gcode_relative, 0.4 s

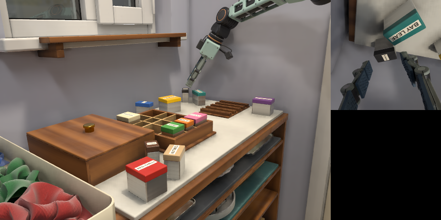R 761 -276 888, 49 16 -86, -48 87 -12, 59. Camera 112 670 1080, 62 -74 -27, -77 -64 -3

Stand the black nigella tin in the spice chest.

G91 G1 X12.1 Y2.9 Z-21.7 A0.0 B0.0 C-0.5 S59.0
